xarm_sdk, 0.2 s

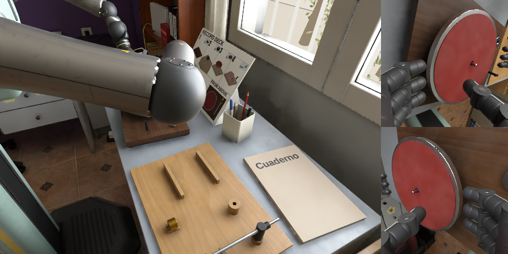R 469 38 115, -7 61 -79, 8 -79 -61, 47, tips 0 -33 145, 23 31 147, 0 31 147, -23 32 147. L 448 243 114, 6 -62 -79, 9 -78 62, 47, tips 0 33 145, 23 -32 147, 0 -31 147, -23 -32 147. Base. Camera 260 -687 592, 34 70 -63, 90 -44 0
right.set_servo_cartesian([469.1, 37.8, 115.0, -142.4, 0.3, 5.8])
right.set_gripper_position(316)
right.move_thumb(0.0, -33.3, 144.9)
right.move_index(23.0, 31.3, 146.7)
right.move_middle(0.0, 31.3, 146.5)
right.move_ring(-23.0, 31.6, 146.9)
left.set_servo_cartesian([447.6, 243.1, 114.0, 141.7, 0.2, 6.1])
left.set_gripper_position(315)
left.move_thumb(0.0, 33.1, 145.0)
left.move_index(23.0, -31.6, 146.7)
left.move_middle(0.0, -31.3, 146.7)
left.move_ring(-23.0, -31.6, 146.5)
base.move(0.0, 0.0, 0.0)

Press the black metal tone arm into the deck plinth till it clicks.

right.set_servo_cartesian([468.7, 36.9, 127.2, -142.4, 0.3, 5.8])
right.set_gripper_position(310)
right.move_thumb(0.0, -32.5, 144.9)
right.move_index(23.0, 31.1, 146.7)
right.move_middle(0.0, 30.7, 146.5)
right.move_ring(-23.0, 31.3, 146.8)
left.set_servo_cartesian([448.6, 244.0, 126.0, 141.7, 0.2, 6.0])
left.set_gripper_position(312)
left.move_thumb(0.0, 33.3, 145.5)
left.move_index(23.0, -31.4, 146.7)
left.move_middle(0.0, -31.0, 146.8)
left.move_ring(-23.0, -31.3, 146.5)
